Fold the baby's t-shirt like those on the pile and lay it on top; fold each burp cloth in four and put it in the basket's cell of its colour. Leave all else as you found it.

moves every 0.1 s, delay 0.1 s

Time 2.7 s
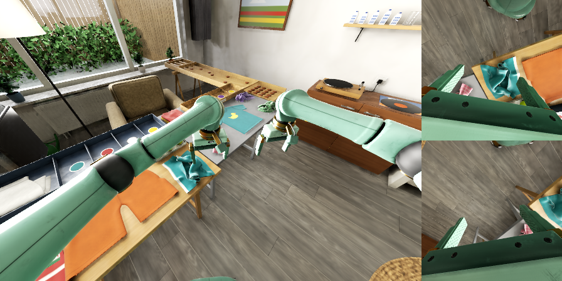C542 R565607349500600500402500481110e610553294 L501606339500600500402500480110e444570299 E496543

hold
E490501
R500500499 E466505
E432509
L500499499 E399514
E378517
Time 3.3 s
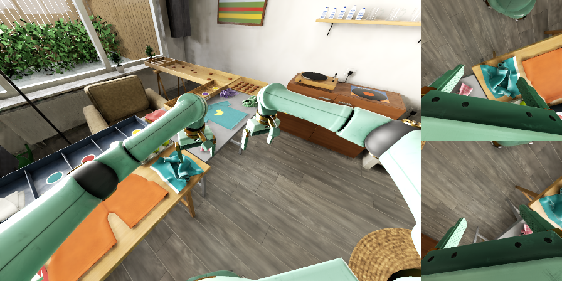C544 R545607358500600500406500466110e599553311 L484606338500600500406500465110e433570289 E487544

E374517
E387515
R500499500 E417511
hold
hold
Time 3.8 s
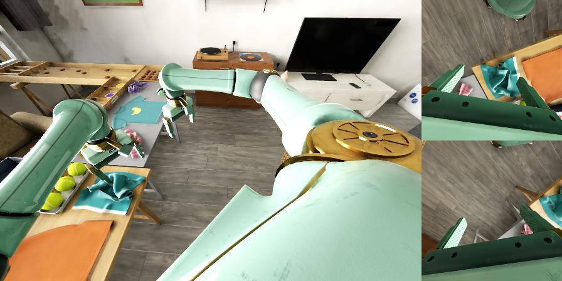C548 R468605362500600500440500420110e539551352 L428604312500600500441500420110e412568244 E454548

hold
hold
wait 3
E506501
E528502
E560504
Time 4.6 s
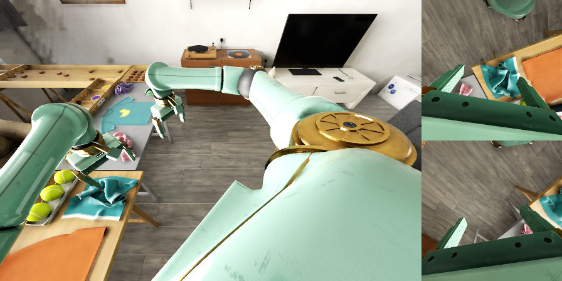C549 R463605361500600500443500418110e534551353 L425604309500600500444500417110e412568240 E452549

E594505
E620507
E631508
E626508
E605506
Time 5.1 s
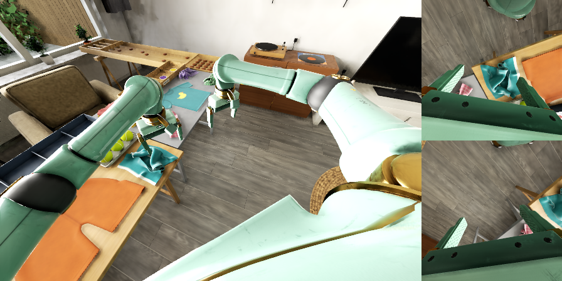C550 R525604365500600500412500452110e585551326 L468604336500600500413500451110e425568279 E478550

E570504
hold
hold
hold
hold
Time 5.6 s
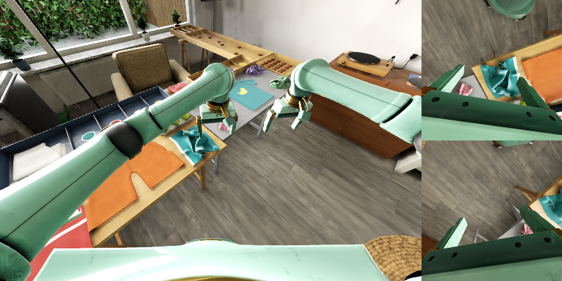C551 R572604347500600500401500488110e614550289 L508603341500600500401500487110e448567304 E500552

hold
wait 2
B500499500
B501497501
B503495503
B505492504
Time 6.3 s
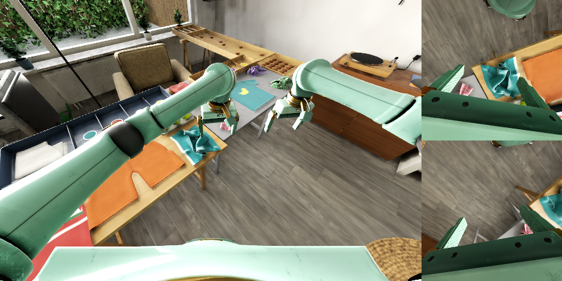C551 R573604347500600500401500488110e614550288 L509603341500600500401500487110e448567304 E500552

B506490505
B507487506
B508485507
B510482509
L500500500 B511479510
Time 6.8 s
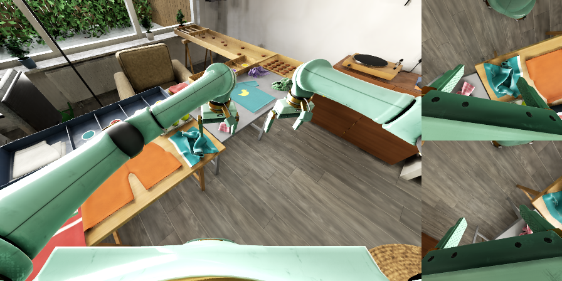C551 R573604347500600500401500488110e614550288 L509603341500600500401500487110e448567304 E500552

R500500500 B512477511
B514475512
B516473513
B516470514
B517468515
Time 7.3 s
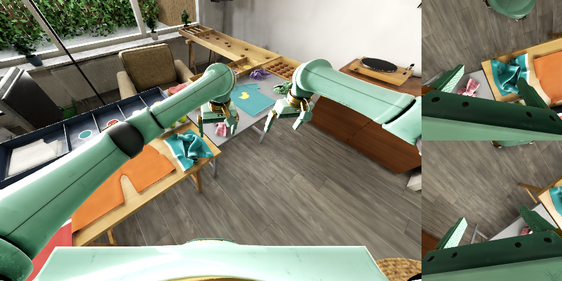C551 R572604347500600500401500488110e613550287 L509603341500600500401500487110e447567304 E500552

B519466516
B520465517
B521463518
B522460519
B523459520
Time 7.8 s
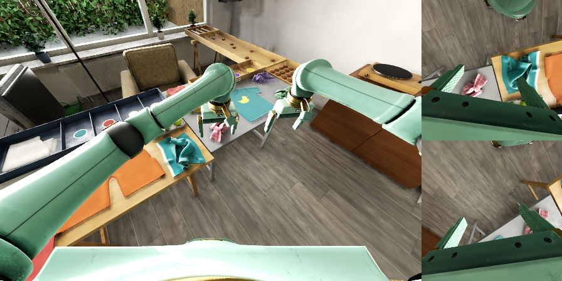C551 R573604347500600500401500488110e613550286 L509603341500600500401500487110e447567304 E500552

B524458520
B525456521
B525455522
B526453522
B527452523
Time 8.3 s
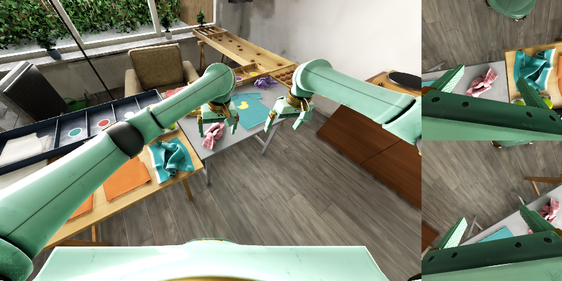C551 R572604347500600500401500488110e612550286 L509603341500600500401500487110e447567304 E500552

B527451523
B528451524
B529449524
B529449524
B529449525
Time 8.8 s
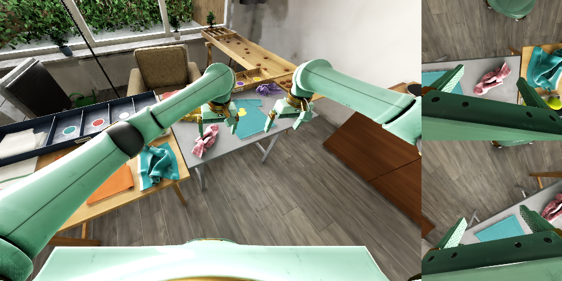C551 R572604347500600500401500488110e612550286 L509603341500600500401500487110e446567303 E500552

B529448525
B530447525
B530448525
B530448525
B529448525
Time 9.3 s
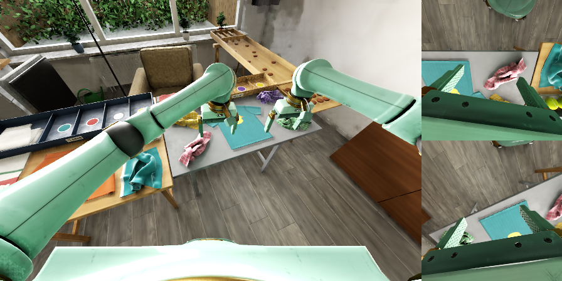C552 R572604347500600500401500488110e612550286 L509603341500600500401500487110e446567303 E500552

B529447525
B529448525
B529449525
B529449525
B528450524
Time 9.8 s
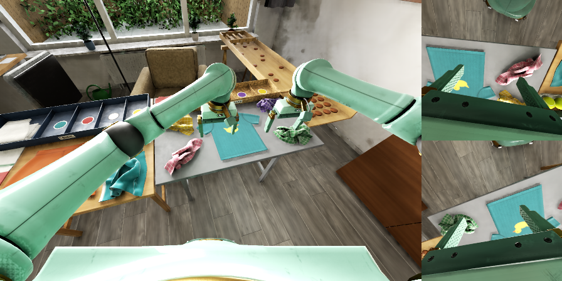C552 R572604347500600500401500488110e612550286 L509603341500600500401500487110e446567303 E500552

B528451523
B528452523
B527453523
B526454522
B525455521
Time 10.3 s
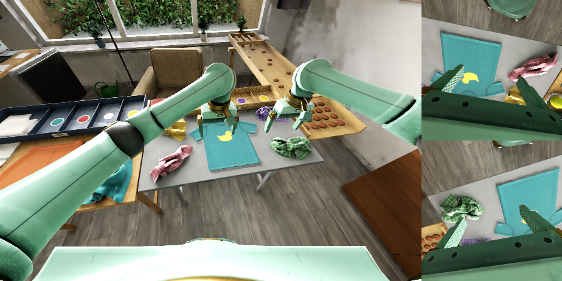C552 R572604347500600500401500488110e612550286 L509603341500600500401500487110e447567303 E500552

B524456521
B523458520
B522461519
B521462518
B520464517
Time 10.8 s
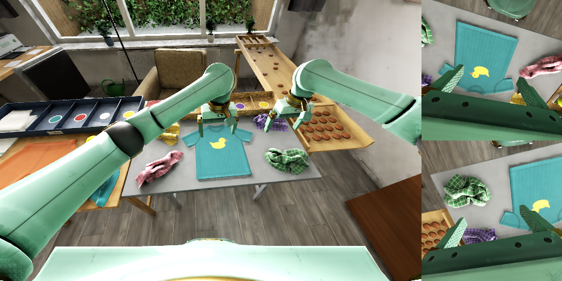C552 R572604347500600500401500488110e613550286 L509603341500600500401500487110e447567304 E500552

B520465517
B518467516
B517469515
B516472513
B514474512
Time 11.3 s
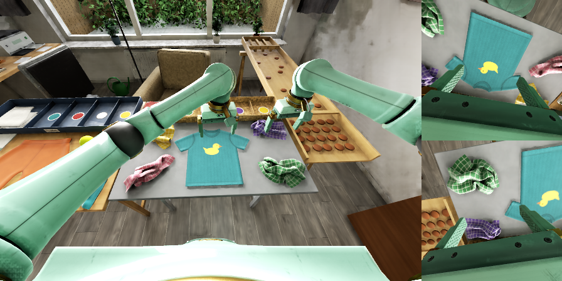C551 R572604347500600500401500488110e613550287 L509603341500600500401500487110e447567304 E500552

B513476511
B512478511
B511481509
B509484508
B507486507
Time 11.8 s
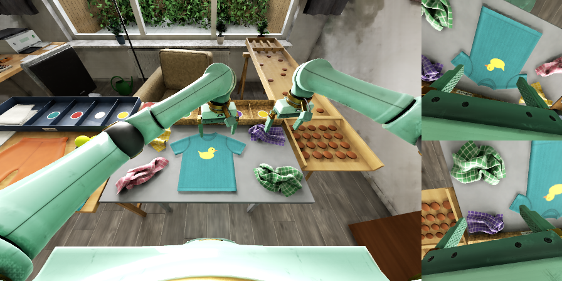C552 R572604347500600500401500488110e613550287 L509603341500600500401500487110e447567304 E500552

B506488506
B505491504
B504494503
B502496502
hold
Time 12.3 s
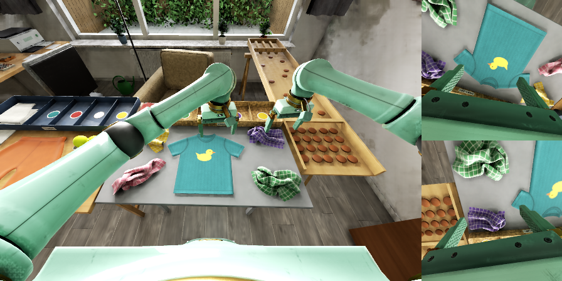C552 R572604347500600500401500488110e614550288 L509604341500600500401500487110e448567304 E500552

hold
hold
hold
L491500504501500500500
L481501509503501500500
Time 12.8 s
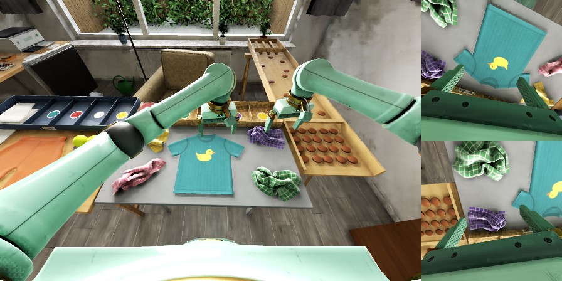C552 R572604347500600500401500488110e614550288 L509603341500600500401500487110e448567304 E500552

L469503515504501500500
L463504519505502500500
L460504520505502500500e474510495
L460504520506502501500e475511493
L460503519506502501500e476509493
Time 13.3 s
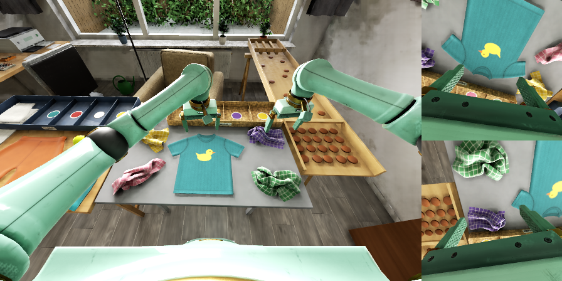C551 R572604347500600500401500488110e614550288 L491605350500600508401501490110e437571303 E500552

L460503519506502501500e476507493
L460503519506501500500e477507492
L460503519506501500500
L460503519506502501500
L459502520506502501500
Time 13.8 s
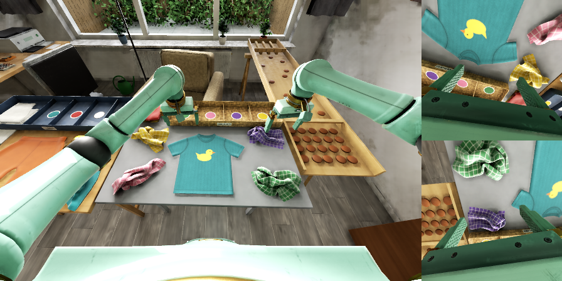C551 R572604347500600500401500488110e614550288 L470607360500598519400502493110e425575299 E500552

L459503519506501501500
L459503519506501500500
L460503519506502500500
L459503520506502500500
L459503520506502501500
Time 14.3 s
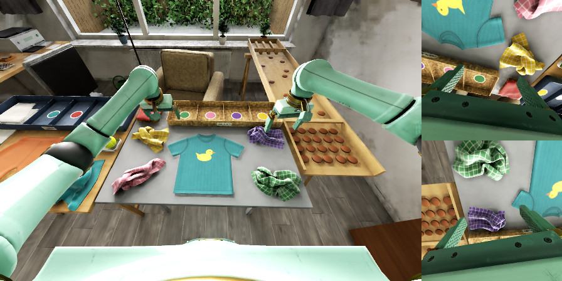C551 R572604347500600500401500488110e614550288 L449609371501596529400502497110e414576296 E500552

L459502520506501501500
L460502519506501500500
L459502520506502500500
L459503520506502500500
L461502519506501500500
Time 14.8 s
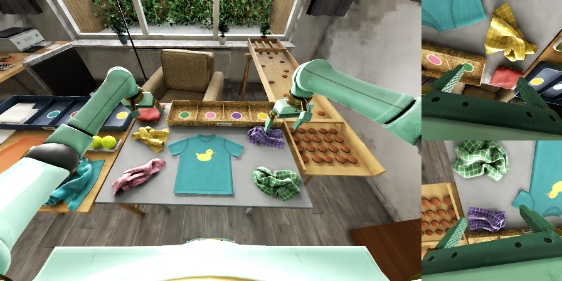C551 R572604347500600500401500488110e614550288 L428611382501593538400501500110e407574293 E500552

L469502515505501501500
L478500511504501501500
L490499506
L497499502
hold
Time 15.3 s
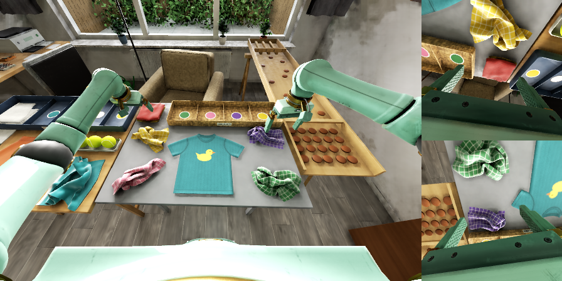C551 R572604347500600500401500488110e614550288 L416612388502590543400501502110e405571293 E500552

hold
hold
hold
L501499499
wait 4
R500499499 L500499499
Re501502501 Le498505500
Re502504501 Le497508501
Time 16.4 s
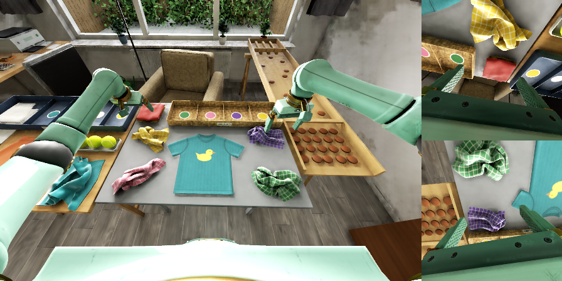C551 R572604347500600500401500488110e614550288 L416612387501590544400501502110e405571293 E500552

R500499500e502505502 L500499500e497509502
Re502505502 Le496508502
Re502506502 Le496510502
Re503507502 Le495511503
Re503508503 L500498500e495512503
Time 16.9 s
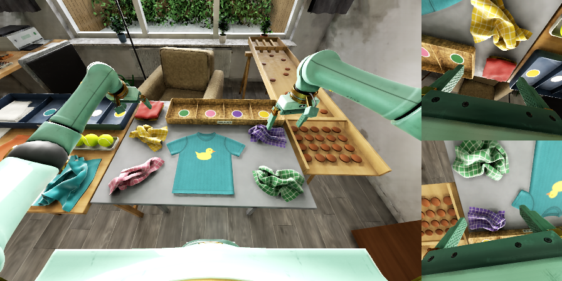C551 R572597345500600500401500488110e615547287 L416605385501590544400501502110e403570292 E500552

Re503509503 Le495514504
Re503509504 Le495515505
Re503509504 Le495515505
R500498499e503510504 Le495515506
Re503510504 Le495516506
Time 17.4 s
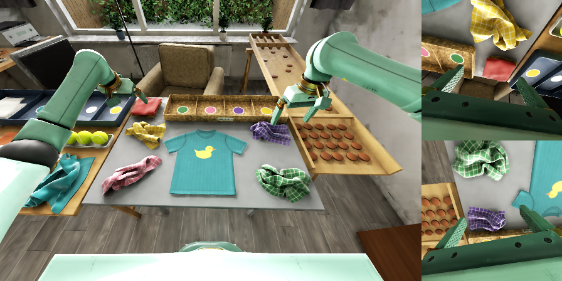C551 R572587341500600500401500488110e617541285 L416595382501590544400500502110e400567291 E500552

Re503510505 Le495516507
Re503510505 Le495516507
Re502510505 Le495515508
Re502510505 Le495515508
Re502510505 Le495515508
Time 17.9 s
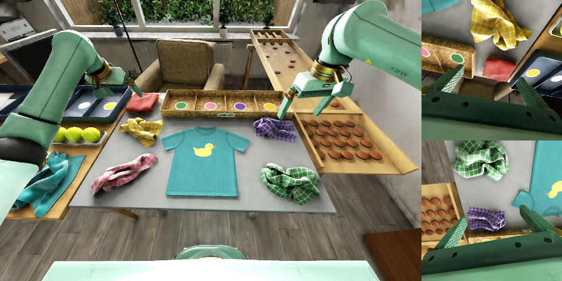C551 R572575336500600500401500488110e619534282 L416583377501590544400501502110e398563289 E500552

R500500500e502510505 Le495514508
Re502510505 Le495513509
Re501509505 Le496513509
Re501508505 Le496512508
R500500499e501508504 Le496510507
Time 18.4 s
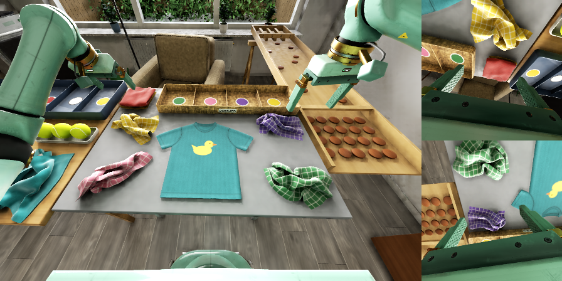C552 R572563330500600500401500488110e620527279 L416570371501590544400501502110e395558288 E500552

Re501507504 L500500499e497509506
Re500506503 Le497508506
Re500505503 Le497507505
Re500505503 Le498506504
R500500500e500504502 L500501500e498505503
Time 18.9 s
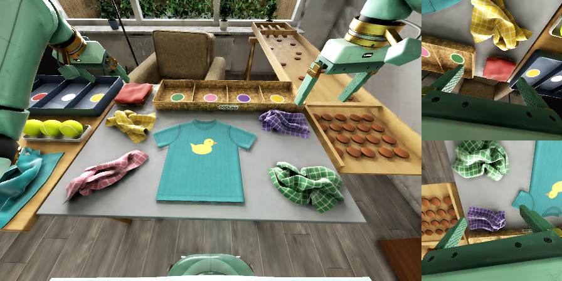C552 R572555326500600500401500488110e620522277 L416562366501590544400501502110e393554287 E500552

Le498504502
R500501500
hold
R500500499
L500500499
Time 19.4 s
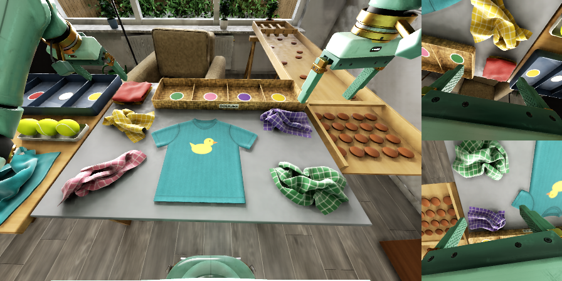C552 R572552324500600500401500488110e620521276 L416560365501590544400501502110e393553287 E500552

hold
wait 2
B503507497
B507518493
B510527489
B509526489
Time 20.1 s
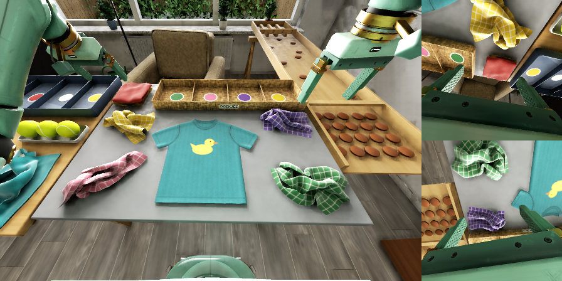C551 R572553325500600500401500488110e619521276 L416560365501590544400500502110e392553288 E500552

B506517492
hold
hold
hold
hold
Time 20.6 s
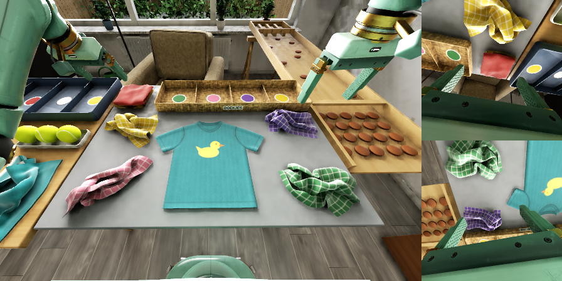C551 R572553324500600500401500488110e620521276 L416560365501590544400501502110e392553287 E500552

R495504502500497500496 L506503498499503501496
R491510505500494500490 L514507496498507502490
R486516508500490500500 L520513494496511502500
R483519510500488500494 L523517493495513503494
R481521510500487500500 L527518491494514503500
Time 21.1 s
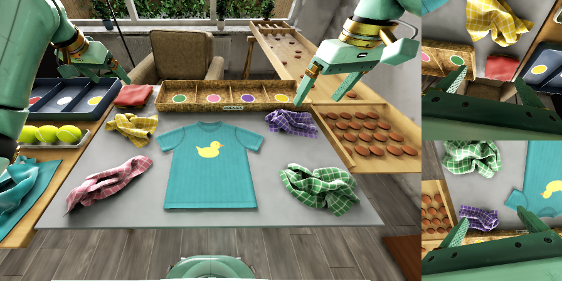C551 R569556327500600499402500480100e618524279 L421563364503591541401499511100e394554288 E500552

R480521511501487500493 L528517491494514503493
R480521511501487500500 L528517491494514503500
R480520511500487500494 L527517492494514503494
R480521511500487500500 L527517492495514503500e514508507
R480521511501487501493 L527517492495514503493e515509506
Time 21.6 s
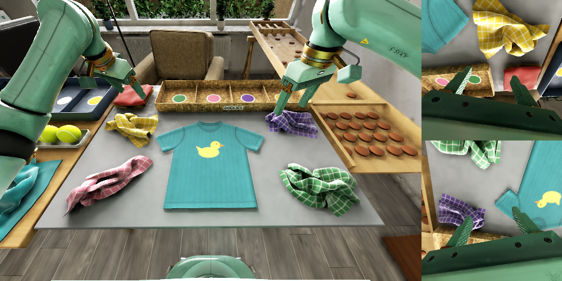C551 R559568333501600499409500458081e611532287 L435573360506595530407495536081e399557290 E500552

R481521510501487501500 L526517491494514504500e515507506
R481520510500487500494 L525517491494514504494
R480521511500487500500 L526517491495514503500
R480521512501487500494e479523511 L526517492495514503494
R480521511501487500500e479524509 L527517492494514503500
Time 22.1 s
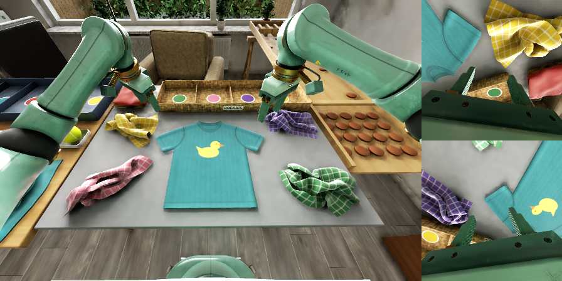C552 R548579339500600499422499437068e601542294 L448582355506598519419494559068e406561294 E500552

R480520511501487500493 L527517492494514503493
R480520511501487500500 L526517492495514503500e516501506
R480521511500486500494 L526517491495514503494e516499506
R480521511500486500500 L526517492495514503500e519502506
R482520511501488500497 L525517493495514503497e522505506
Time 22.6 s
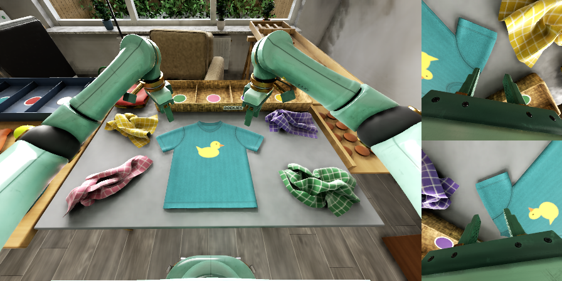C551 R538590346500600499440499420049e589552298 L462591351504600507437497578049e415562297 E500552

R485516508501490500500 L520514494495511503500e519505504
R489511505501493500500 L514508495497507502500
R495505502 L507503496499504501500
R498501500501499500500
R500499500
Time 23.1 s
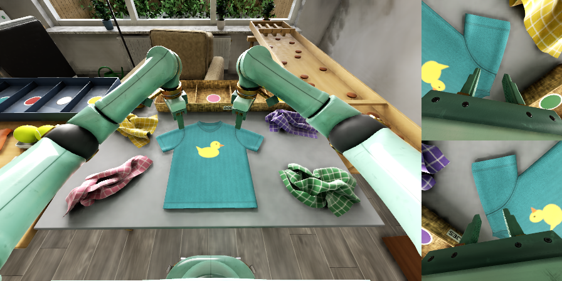C552 R531597349501600499453500412046e581558300 L471597349500600500452500588046e424564299 E500552

L500499500
hold
hold
R501499499
R501498499
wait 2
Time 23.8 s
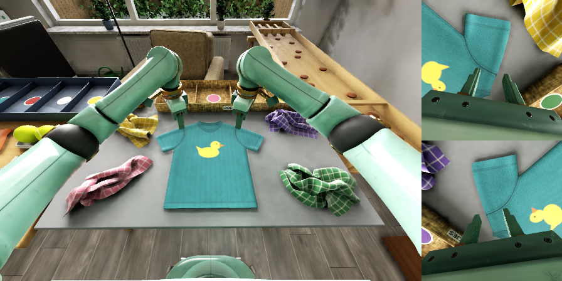C552 R531597349501600500453500412046e581558299 L471597349500600500452500588046e424564299 E500552

hold
R500503500 L500503500
R500507500 L500507500
R501511501 L500511500
R501513501 L499513501
R501515500 L500515501
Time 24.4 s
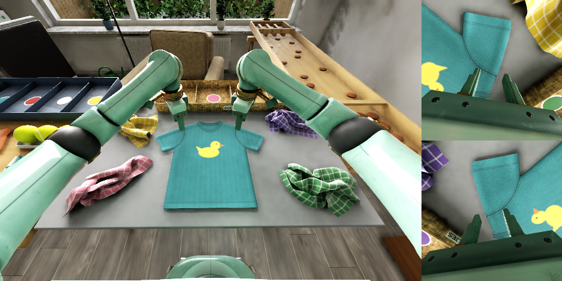C552 R531600350501600500453500412046e580560299 L471600349500600500452500588046e424566298 E500552

R500515500 L500515500
R500512500 L500512500
R500507500 L499508500
R500505499 L499505500
R500504499 L500504499
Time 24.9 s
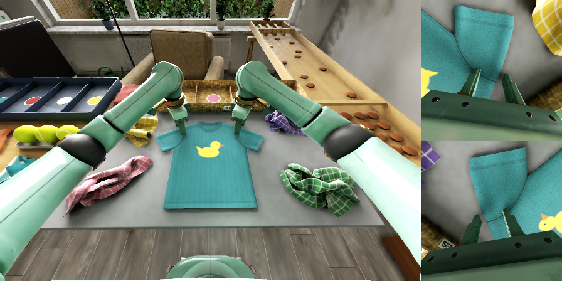C552 R532607350501600500453500412046e580564298 L471607349500600500452500588046e425570297 E500552

R500505500 L500504499
R500506500 L500507500
R500506500 L500508500
R500508500 L500509499
hold
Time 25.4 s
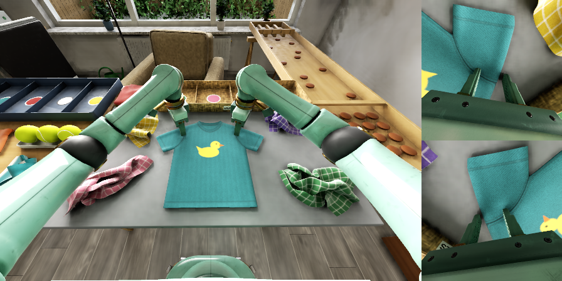C551 R532608351500600500453500412046e579565298 L471608350501600500452500588046e426571297 E500552

L500509500
hold
hold
R500504500 L500506500
R500502500500500499494 L500503500500500501494
R500501500
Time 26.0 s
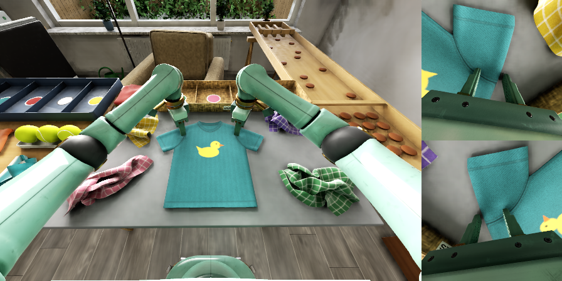C551 R532608351500600499453499412046e579565298 L471608350501600499452501588046e426570297 E500552

R501501500501500500500
hold
hold
L499503500501499500500
R500501501500500499490 L499503500501499500493
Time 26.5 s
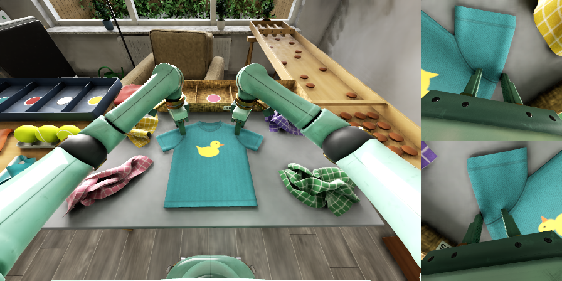C551 R532608350500600499453499412040e580565298 L471608350501600499452501588040e426570297 E500552

R500501501500500499490
hold
R501502500501500500503
R501502500500500500495 L499503500501500501490
R500501499500500500490 L499503500500500501490
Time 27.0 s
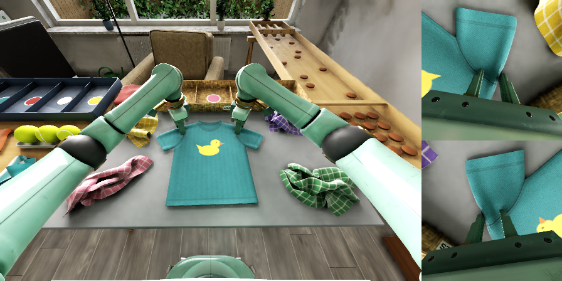C551 R532608351500600500453500412033e579565298 L471608350501600500452501587033e425570297 E500552

L499503500500500501503
R501502500500500500504
hold
hold
hold
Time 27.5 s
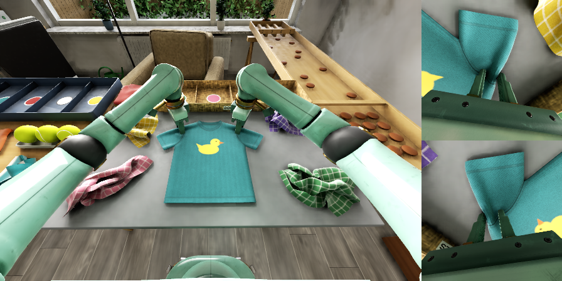C551 R532608350500600499453499412027e580565298 L471608350501600500452500588026e426570297 E500552

R500501500500500499490 L499503499500500500490
R500501500500500499490 L499503499500500500490
hold
R501502500500500500503 L499503500500500501503
R501502500500500500494 L499503500500500501495
R501501500500500500490 L499503500500500501490
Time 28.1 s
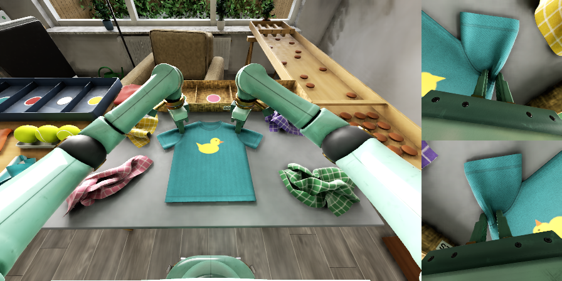C551 R532608350500600499453499412020e579565298 L471608350501600500452501588020e425570297 E500552

hold
R501502500500501499503 L498503500500500500504
R501502500500501499497 L498503500500500500497
hold
hold
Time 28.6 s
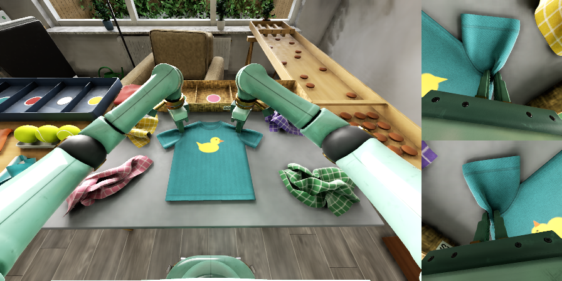C551 R532608350500600499453500412006e579565298 L471608350501600500452501588010e425570297 E500552

hold
L499503500501500501504
hold
R501501500500500500495 L499503500500500501495
hold
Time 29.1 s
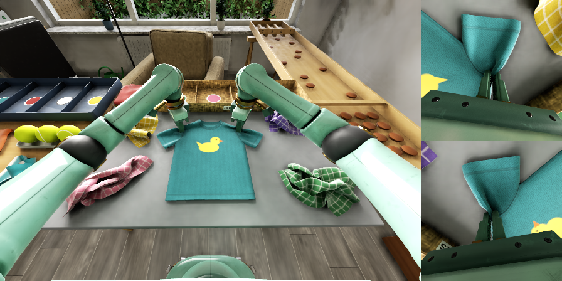C551 R532608350500600499453499412006e579565298 L471608350501600500452500588007e425571297 E500552

hold
hold
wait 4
R499493498501499500500 L500494497501501500500
R497482496502497501500 L502484495502502499500e495497500
R496470494503496502500 L504471494503504497500
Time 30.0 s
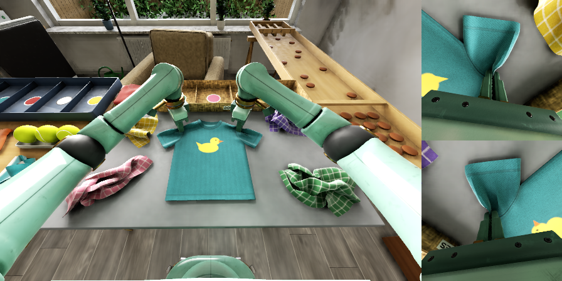C552 R531606350500600500454500411003e580564297 L471606349501600501453499588003e425570296 E500552

R496462493504495503500e510486502 L505462493504505496500
R497459496506494504500e510486501 L503459496506506496500
R498458500509494505500e511486500 L501459500508506496500
R499457502511494505500e511486500 L500457502510506496500
R500457502512494504500e511487500 L501457502512506496500
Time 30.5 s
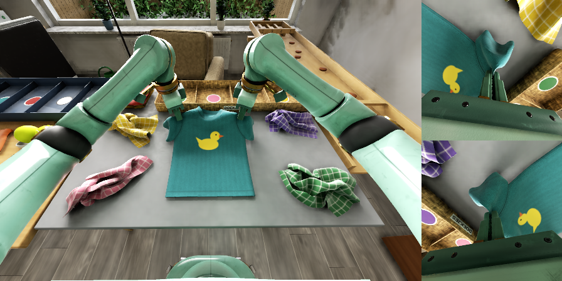C552 R530586349492599512462508408003e585558298 L472587348508599512461492592003e420564298 E500552

R500458502512494504500e510488500 L500458503512506496500
R500458502512494505500e509489500 L499457503512506495500
R500458502512494505500e507490499 L500457502512506495500
R499457502512494504500 L501457502513506496500
R499458504513494503500 L501457504513506497500
